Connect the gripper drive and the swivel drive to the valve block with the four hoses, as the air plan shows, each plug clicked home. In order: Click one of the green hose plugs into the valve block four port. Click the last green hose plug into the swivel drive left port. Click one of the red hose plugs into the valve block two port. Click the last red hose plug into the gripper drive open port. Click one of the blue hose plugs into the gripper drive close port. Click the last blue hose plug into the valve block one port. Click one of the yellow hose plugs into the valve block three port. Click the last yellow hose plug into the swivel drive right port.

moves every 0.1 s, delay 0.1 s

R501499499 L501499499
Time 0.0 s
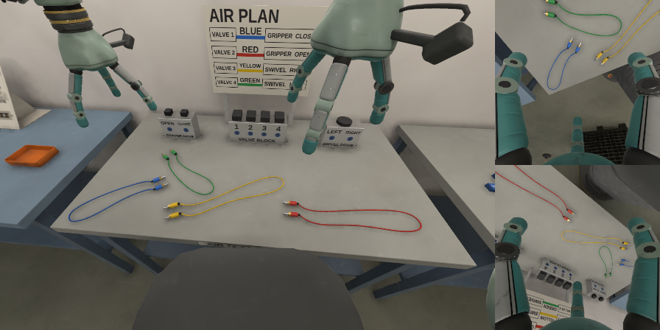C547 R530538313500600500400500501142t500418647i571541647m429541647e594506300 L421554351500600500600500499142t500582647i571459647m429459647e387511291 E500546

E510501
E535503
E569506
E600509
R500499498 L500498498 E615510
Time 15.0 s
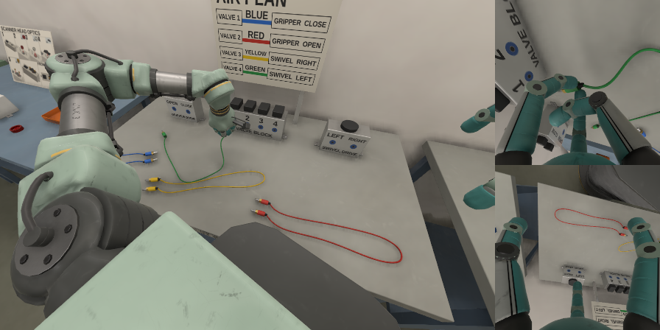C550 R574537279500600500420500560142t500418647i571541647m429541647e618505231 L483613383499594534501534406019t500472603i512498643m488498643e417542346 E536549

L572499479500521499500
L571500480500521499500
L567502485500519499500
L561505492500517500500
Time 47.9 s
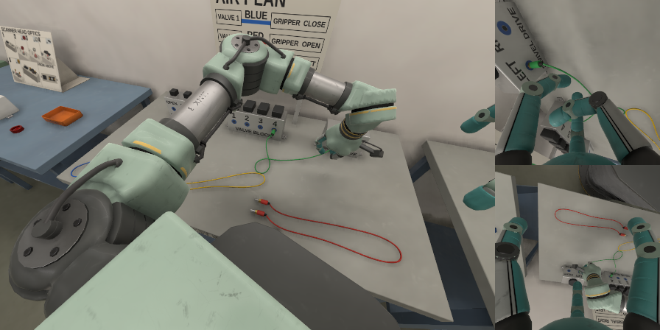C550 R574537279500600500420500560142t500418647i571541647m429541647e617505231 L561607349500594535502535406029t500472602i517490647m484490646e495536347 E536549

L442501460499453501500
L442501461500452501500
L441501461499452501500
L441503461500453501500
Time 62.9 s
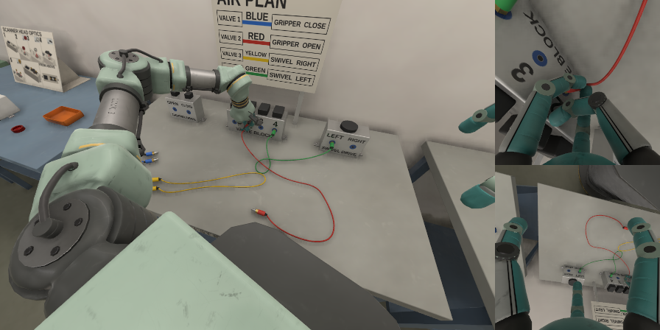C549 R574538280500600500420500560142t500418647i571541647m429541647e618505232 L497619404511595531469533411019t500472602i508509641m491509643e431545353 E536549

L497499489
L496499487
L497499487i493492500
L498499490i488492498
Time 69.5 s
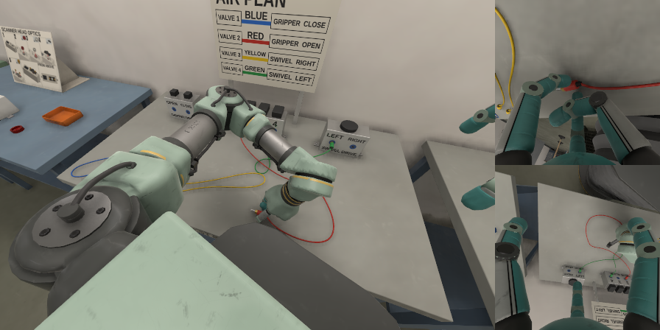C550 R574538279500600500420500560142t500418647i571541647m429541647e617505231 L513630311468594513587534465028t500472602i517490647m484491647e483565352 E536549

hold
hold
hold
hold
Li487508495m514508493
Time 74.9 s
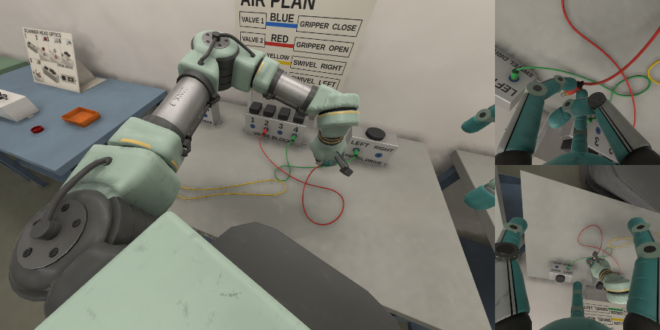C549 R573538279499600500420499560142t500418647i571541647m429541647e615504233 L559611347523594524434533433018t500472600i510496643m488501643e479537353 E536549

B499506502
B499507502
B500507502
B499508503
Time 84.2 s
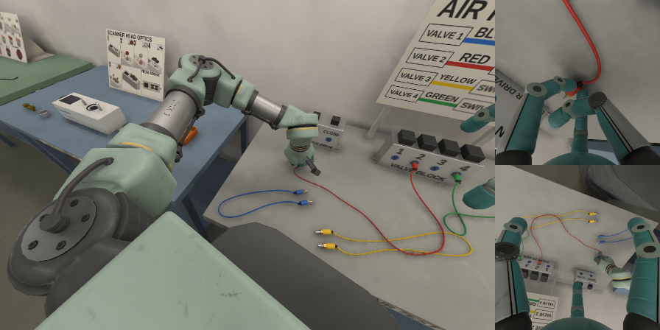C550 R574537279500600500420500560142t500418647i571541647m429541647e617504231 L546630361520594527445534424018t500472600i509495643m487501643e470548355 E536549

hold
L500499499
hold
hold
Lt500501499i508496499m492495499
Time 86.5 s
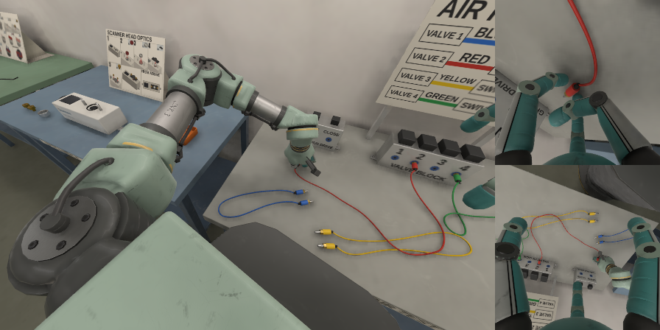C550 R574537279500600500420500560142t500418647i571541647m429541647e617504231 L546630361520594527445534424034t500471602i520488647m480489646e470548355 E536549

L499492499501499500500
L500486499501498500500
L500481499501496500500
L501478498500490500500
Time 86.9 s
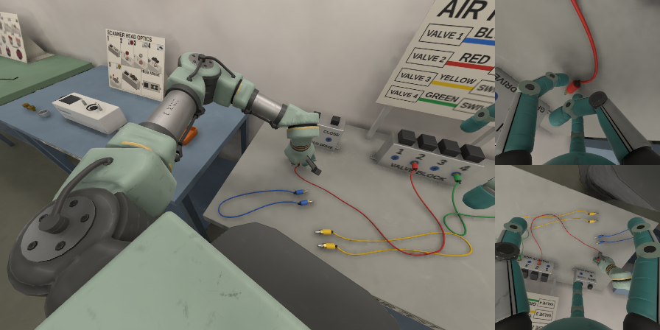C550 R574537279500600500420500560142t500418647i571541647m429541647e617504231 L546627361520594528446534423034t500471602i520488647m480489646e470546355 E536549

L501477498500483500500
L501481497500476500500
L501485497500473500500
L501491497500476500500
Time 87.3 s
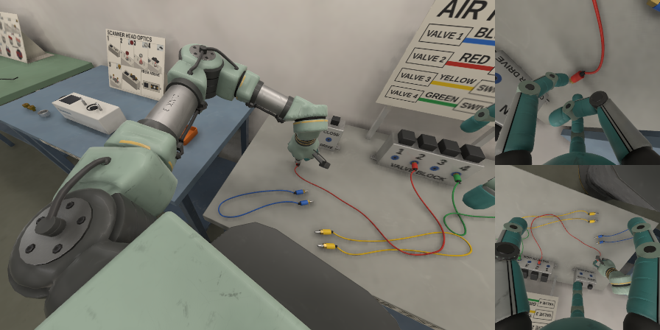C550 R574537279500600500420500560142t500418647i571541647m429541647e617504231 L547621360514594531460534415034t500471602i520488647m480489646e472543355 E536549

L501494498500481500500
L500496498500488500500
L500497499
hold
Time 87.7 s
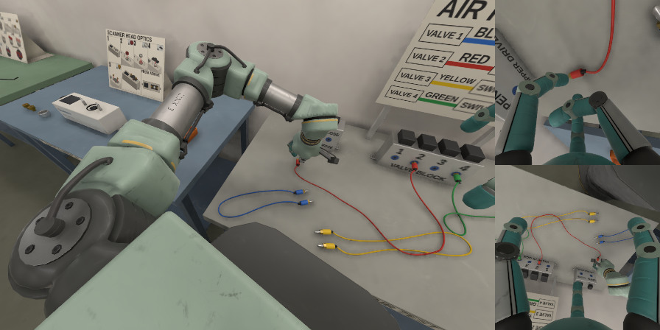C550 R574537279500600500420500560142t500418647i571541647m429541647e617504231 L547620360508594533479534408034t500471602i520488647m480489646e476542354 E536549

hold
hold
hold
L499504499
L499510499
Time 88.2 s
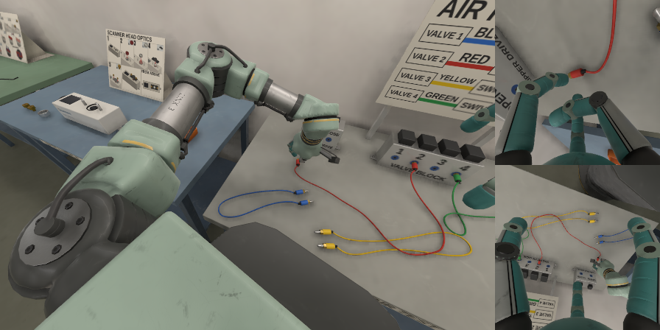C550 R574537279500600500420500560142t500418647i571541647m429541647e617504231 L547620360507594533480534408034t500472602i520488647m480489646e477542354 E536549

L499517499500501500500
L499520500e502519501
L499520500
L499517499
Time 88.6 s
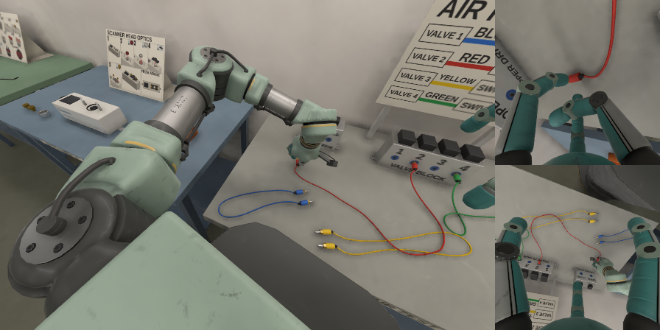C550 R574537279500600500420500560142t500418647i571541647m429541647e617504231 L547624360508594533479534408034t500471602i520488647m480489646e477545354 E536549

L499513499
L499509499
L499506499
hold
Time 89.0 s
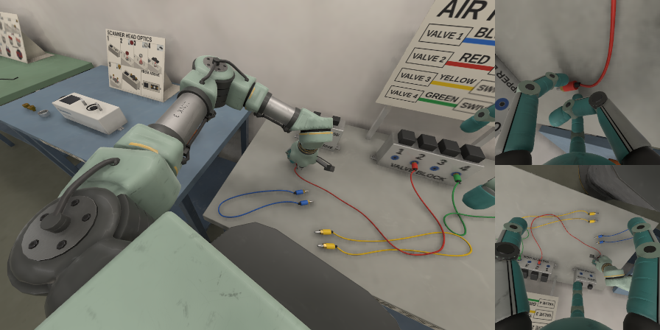C550 R574537279500600500420500560142t500418647i571541647m429541647e617505231 L547630360508594533479534408034t500471602i520488647m480489646e478549354 E536549

hold
hold
hold
hold
Li490506499m510505499
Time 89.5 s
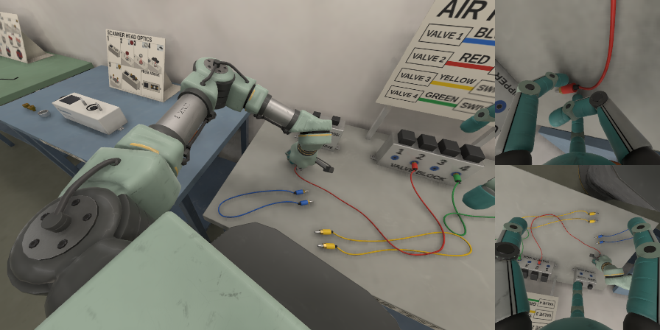C550 R574537279500600500420500560142t500418647i571541647m429541647e617505231 L547630360508594533479534408034t500471602i520488647m480489646e478550354 E536549

Li484509492m516509492
Li484509491m516509491
Li484509490m516509490
Li483506489m517505489
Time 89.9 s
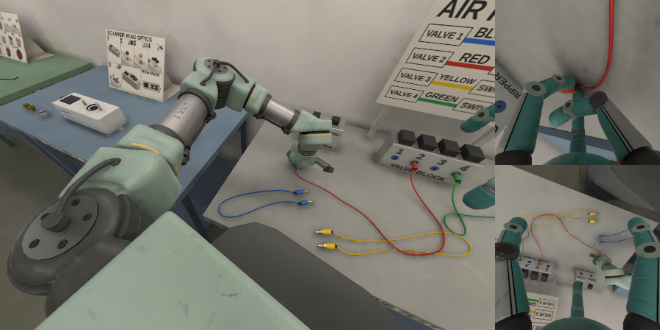C550 R574537279500600500420500560142t500418647i571541647m429541647e617505231 L547630360508594533479534408020t500471602i512496643m488496643e478550354 E536549

Li482503489m518503489
Li482501490m518501490
Lt500500499i482500491
hold
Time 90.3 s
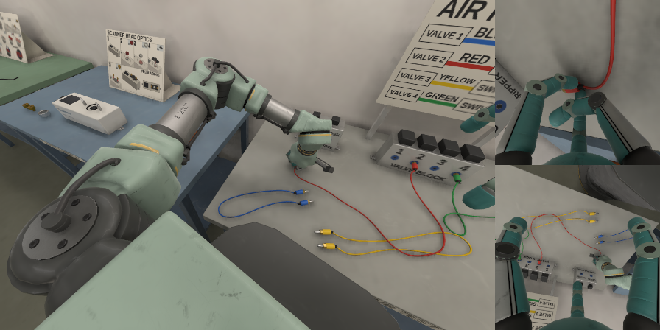C550 R574537279500600500420500560142t500418647i571541647m429541647e617505231 L547630360508594533479534408019t500471602i512499642m488498642e478550354 E536549

hold
L500495499
L500491499
L500484500501501500500
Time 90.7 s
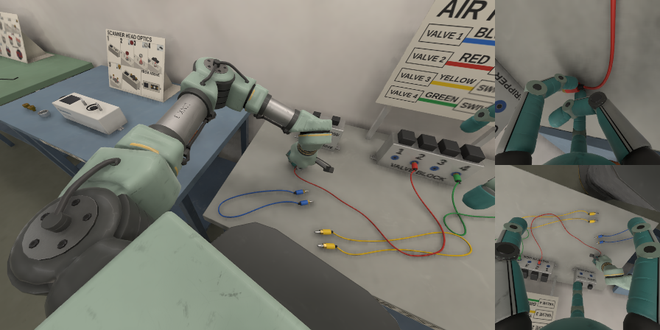C550 R574537279500600500420500560142t500418647i571541647m429541647e617504231 L547630360508594533479534408019t500472602i511498642m488498642e478549354 E536549

L501478502501502500500
L503472507502506499500
L506468513503509499500
L510471522505512499500
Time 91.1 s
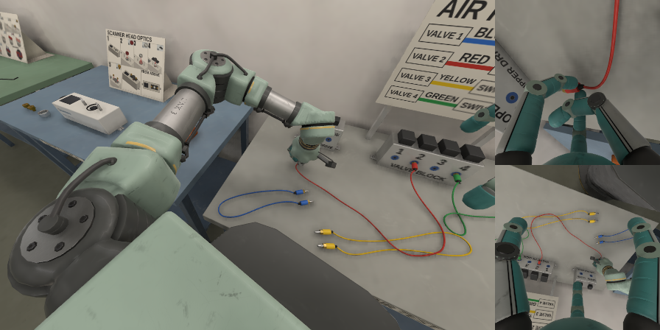C550 R574537279500600500420500560142t500418647i571541647m429541647e617505231 L547623361509594534476535410019t500471601i511498642m488498642e477546354 E536549

L513478529505513498500
L514489532504511499500
L515498533503508499500
L513503529502505499500
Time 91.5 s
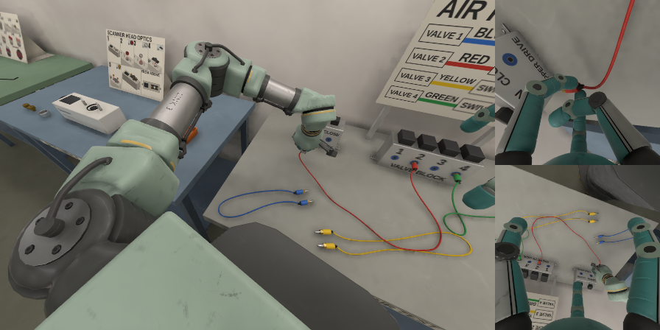C550 R574537279500600500420500560142t500418647i571541647m429541647e617505231 L552617372515592537464540416019t500471601i511498642m488498642e476542354 E536549

L511505524
L508503517
L506500511
L503499506
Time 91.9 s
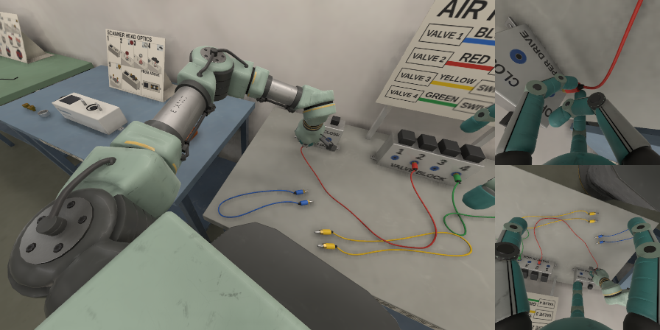C550 R574537279500600500420500560142t500418647i571541647m429541647e617504231 L555619378517591537462541417019t500472601i511498642m488498642e478544354 E536549

hold
hold
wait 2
L500498501
L501498503
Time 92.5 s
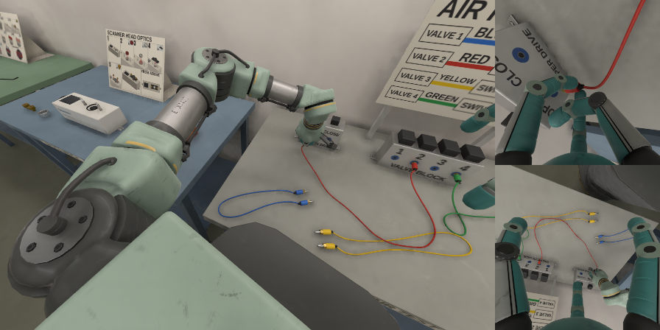C550 R574537279500600500420500560142t500418647i571541647m429541647e617504231 L556619379517591537463541417019t500471601i511498642m488498642e478544354 E536549

L503498506
L504498508
L504498509
L504498509
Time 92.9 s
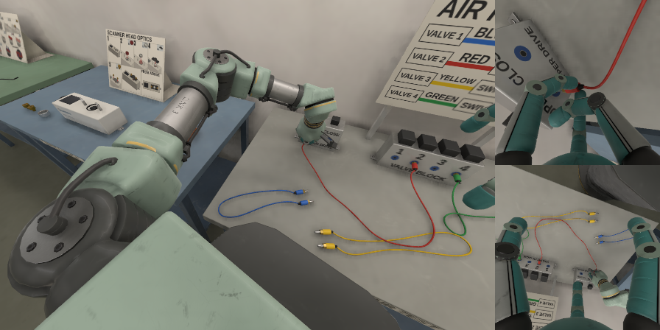C550 R574537279500600500420500560142t500418647i571541647m429541647e617504231 L557619381517591537463541417019t500472602i511498642m488498642e480545353 E536549

L503499508
L503499508
L503498508
L503498507
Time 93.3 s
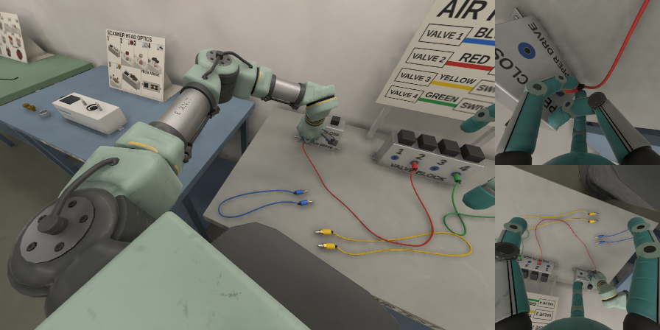C550 R574537279500600500420500560142t500418647i571541647m429541647e617504231 L558619384517591537463541417019t500471601i511499642m488499642e481545353 E536549

L502499505
hold
hold
hold
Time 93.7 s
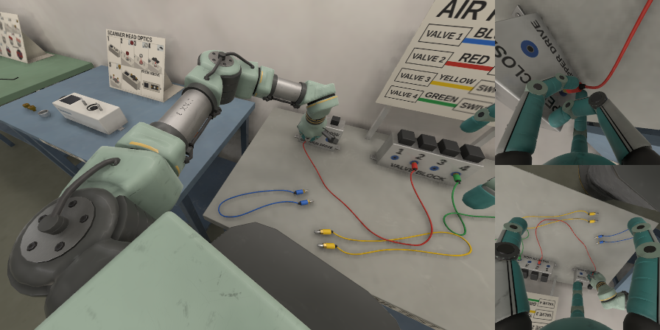C550 R574537279500600500420500560142t500418647i571541647m429541647e617505231 L559619385517591537463541417019t500472602i511500642m488500641e482546353 E536549

hold
Lt500501498i502497498m499497498
Lt500501499i508496499m492496499
Li507495499m493495499
Li508495499m492495499
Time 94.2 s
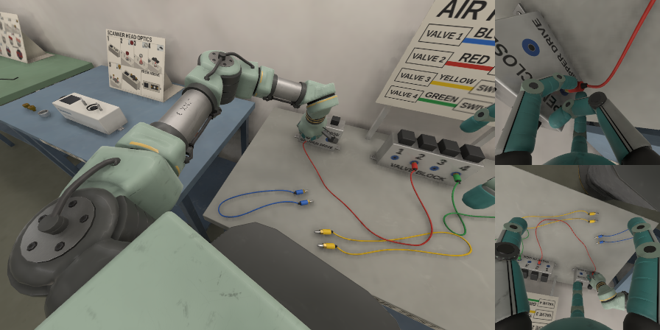C550 R574537279500600500420500560142t500418647i571541647m429541647e617505231 L559619386517591537463541417025t500472600i516497640m483497640e482546353 E536549

Lt500500501i504495504m496495504
Li498497504m502497504
Lt500499502i495499503m506499503
Li497499503m504499503
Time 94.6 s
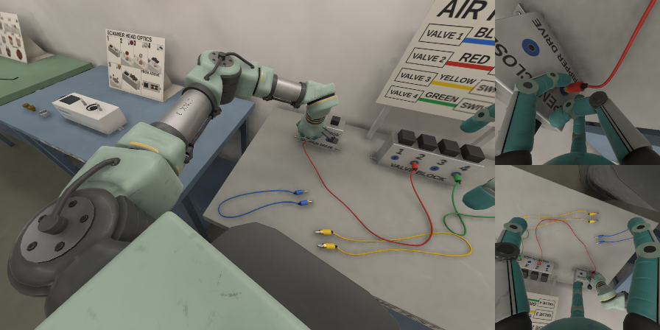C550 R574537279500600500420500560142t500418647i571541647m429541647e617504231 L559619386517591537463541417029t500472602i518492644m482492643e482546353 E536549

Li499498503m502498503
hold
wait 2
L498499497499501500500
L497499495498501501500
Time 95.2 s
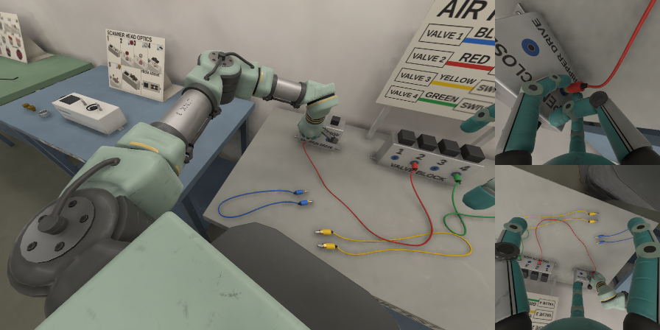C550 R574537279500600500420500560142t500418647i571541647m429541647e617504231 L559619386517591537463541417029t500471603i517490647m483490646e482546353 E536549

L495499492497501502500
L495498489496501502500
L494498489496501502500
L495499490496500502500
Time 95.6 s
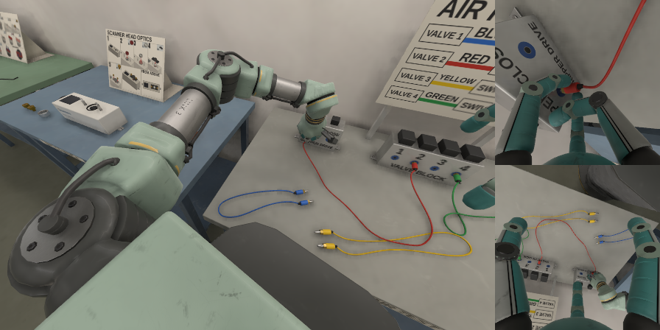C550 R574537279500600500420500560142t500418647i571541647m429541647e617504231 L558619383516593534461538416029t500471603i517490647m483490646e481545353 E536549

L496499494497500501500
hold
hold
hold
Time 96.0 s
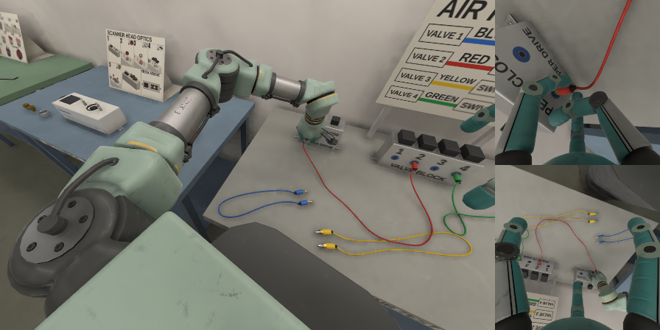C550 R574537279500600500420500560142t500418647i571541647m429541647e617504231 L557619381515594531460534415029t500471603i517490647m483490646e480545353 E536549

Li492505500m508505501
Li489506498m511506498
Li488507496m512507496
Li486507494m515508493
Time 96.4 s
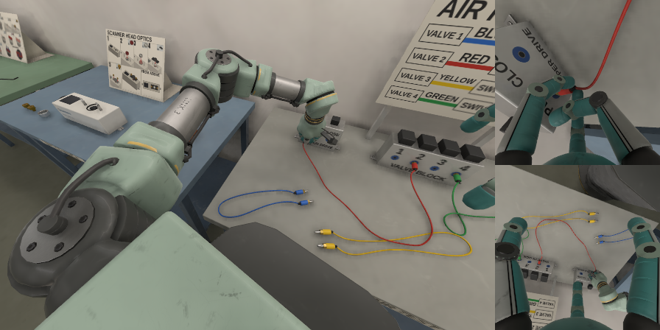C550 R574537279500600500420500560142t500418647i571541647m429541647e617504231 L557619381515594531460534415018t500471603i510495646m490495647e480545353 E536549

Li485507492m516508490
Li485506492m516507490
Lt500500499i485504492
Lt500501498m515505491
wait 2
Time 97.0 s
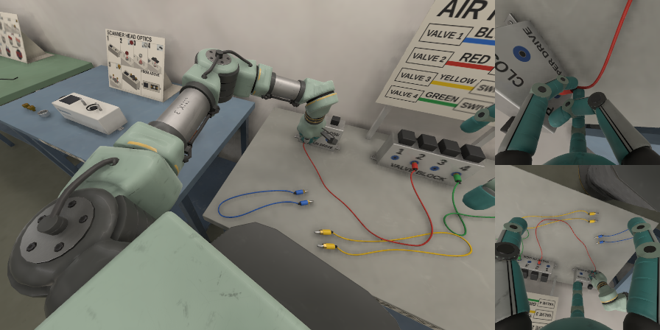C550 R573537279500600500420500560142t500418647i571541647m429541647e617504231 L557619382515594531460535415015t500472601i509497646m491497646e480545353 E536549

hold
L499498498
L500498500
L501498502
L502498504
L503498506
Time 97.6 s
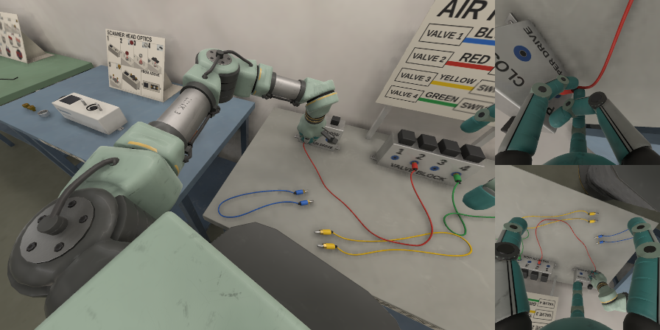C550 R573537279500600500420500560142t500418647i571541647m429541647e617504231 L557619382515594531460534415015t500473601i509499645m491499646e481545353 E536549

L503498508
L504498510
L504498511i486498494
L505498512i487496495m514497494
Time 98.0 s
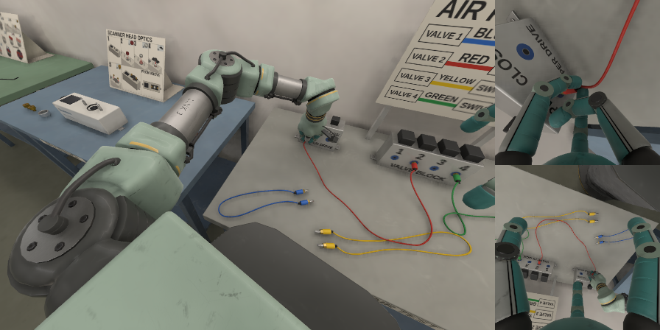C550 R574537279500600500420500560142t500418647i571541647m429541647e617505231 L558619385514594530460534415016t500472601i509505643m490505644e483546353 E536549

L505497513i487494497
L504497513t500499501i488492497m513494496
L504497513t500499502i489490499m513492497
hold
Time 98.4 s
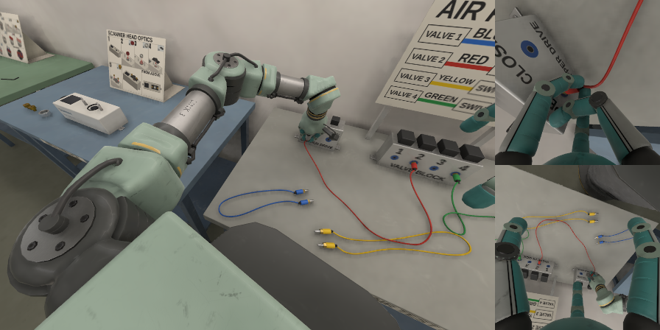C550 R574537280500600500420500560142t500418647i571541647m429541647e617505232 L560619387514594530460533414019t500472602i508508642m490508643e485546353 E536549

hold
hold
hold
L500498505
L498498501
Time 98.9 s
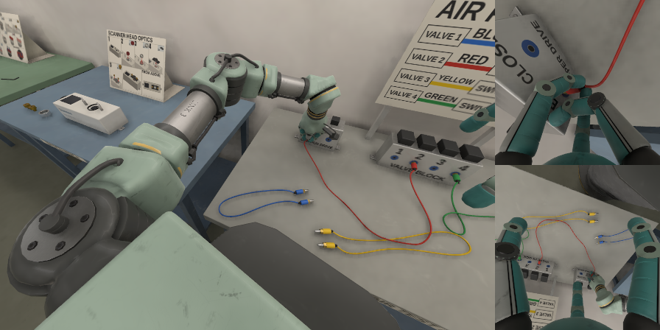C549 R574537280500600500420500560142t500418647i571541647m429541647e618505232 L560619387514594530460533414020t500471603i508509642m490509643e485546353 E536549

L496498495
L494498490
L493498488
L494499488
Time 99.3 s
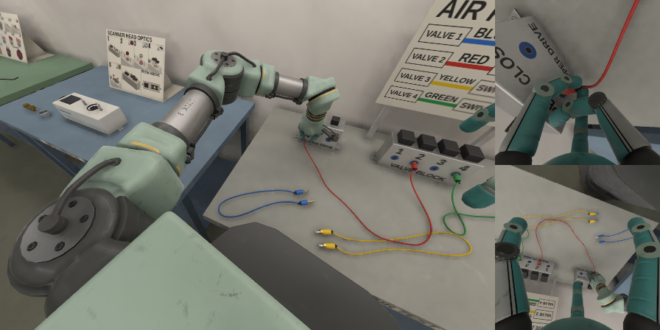C550 R574538279500600500420500560142t500418647i571541647m429541647e617505231 L558619384515594531460534415015t500471603i509501645m490501645e482545353 E536549

L495499491i488498496m513500494
Li487501494m514503493
Lt500501498i487504493m514506492
L498498496i487505492m514507491
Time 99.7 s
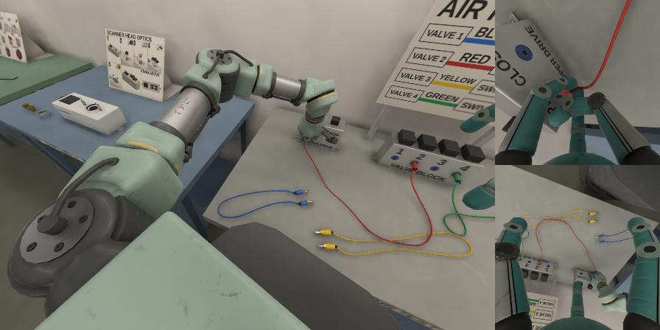C550 R573537279500600500420500560142t500418647i571541647m429541647e617504231 L557619382515594531460535415016t500472602i509496647m490496647e481545353 E536549

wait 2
Li508495499m492495499
hold
Lt500499501i508496499m491496499
Lt500499502i507496501m495497501
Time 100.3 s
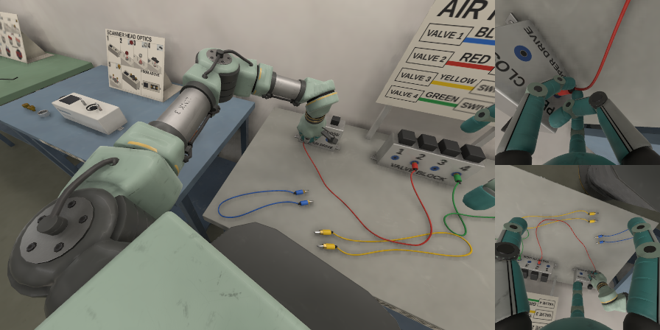C550 R573537279500600500420500560142t500418647i571541647m429541647e617504231 L557619382515594531460534415025t500472601i514492645m485492645e481544353 E536549

Li502498501m499499501
Li500499501m501500501
hold
hold
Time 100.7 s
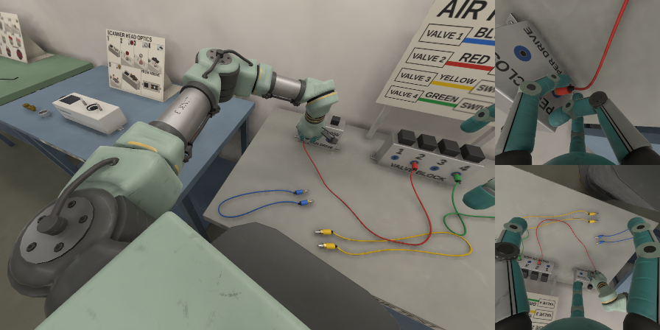C550 R574537279500600500420500560142t500418647i571541647m429541647e617505231 L557619382515594531460534415030t500471603i518490646m482490646e481545353 E536549

Lm501500500
hold
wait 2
L499496498
L498492496
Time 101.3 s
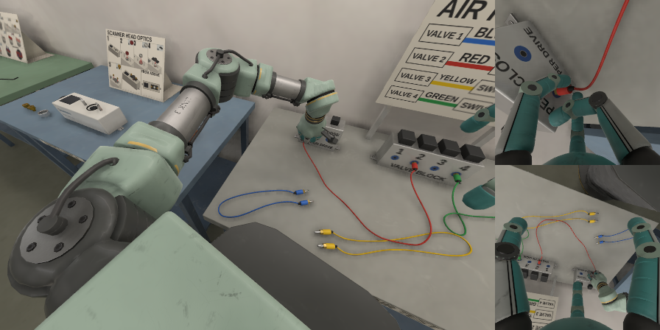C550 R574537279500600500420500560142t500418647i571541647m429541647e617504231 L557619382515594531460534415029t500471603i517490646m483490646e481545353 E536549

L495485491
L492478484
L488474474500503500500
L484473463500507500500e480483502
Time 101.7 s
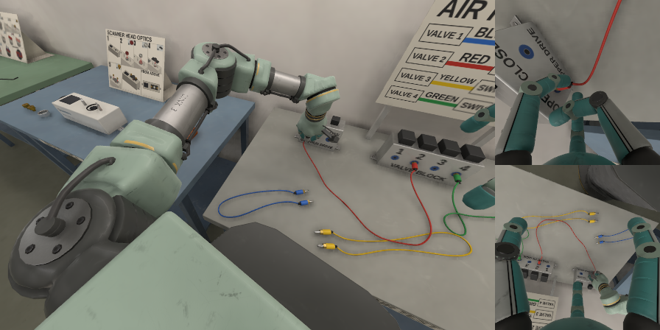C550 R574537279500600500420500560142t500418647i571541647m429541647e617504231 L555613378515594531460535415029t500471603i517490646m483490646e478540353 E536549

L480478453500515500500e474486503
L477484445500522501500e471489503
L476492439500531501500
L476497436500537500500
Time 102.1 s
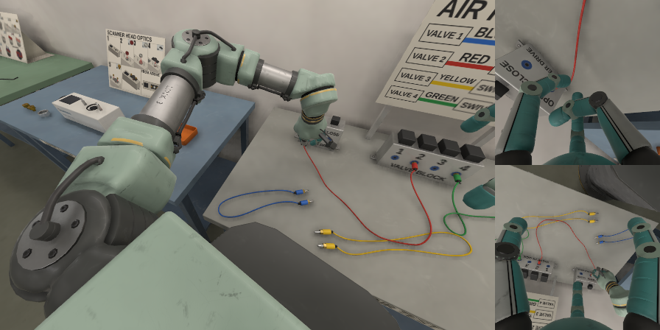C550 R574537279500600500420500560142t500418647i571541647m429541647e617504231 L550608365520594529447535423029t500471603i517490646m483490646e471536354 E536549

L477501435499541500500
L477504437499542500500
L479510441499540500500
L482516448500536500500
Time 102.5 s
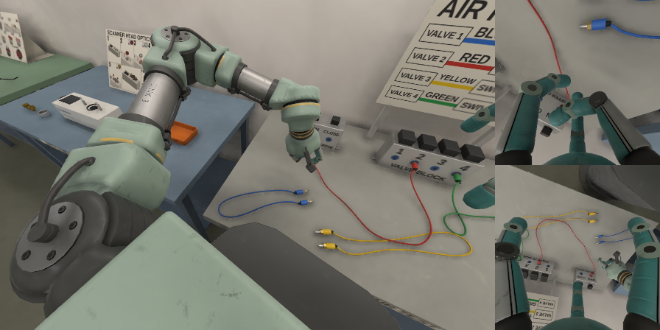C550 R574537279500600500420500560142t500418647i571541647m429541647e617504231 L542609342531594516417535457029t500471603i517490646m483490646e460536355 E536549

L486523458500528500500
L490525470500520501500
L494523481499512501500
L497517490
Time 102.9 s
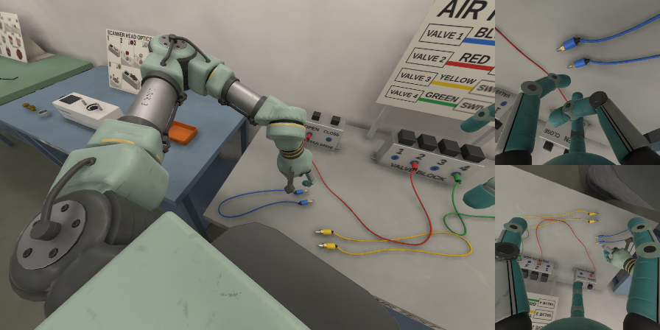C550 R574537279500600500420500560142t500418647i571541647m429541647e617504231 L539616331534594508408534480029t500471603i517490646m483490646e459540356 E536549

L498511496
hold
L500501499
L500499499
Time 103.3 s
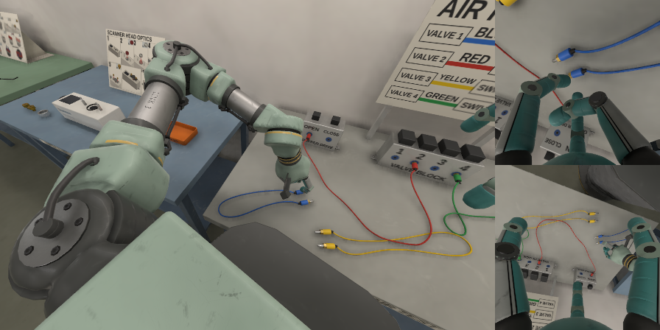C550 R574537279500600500420500560142t500418647i571541647m429541647e617504231 L538619330533594506408534482029t500471603i517490646m483490646e459542356 E536549

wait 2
L499504498501499499500
L499509498501498499500
L499516497500497500500
L499518497500497500500
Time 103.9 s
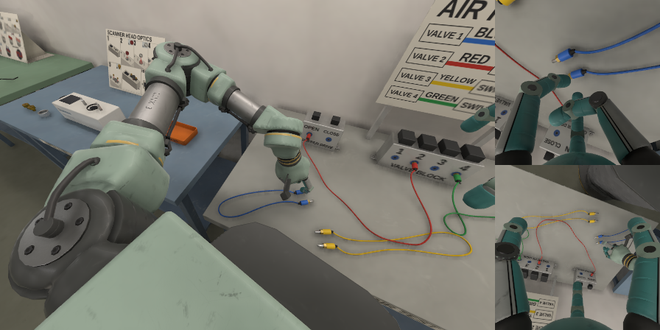C550 R574537279500600500420500560142t500418647i571541647m429541647e617504231 L538621330534594507408535481029t500471603i517490646m483490646e459544356 E536549

L499519497
L499517498
L499513499500499500500
L499509499
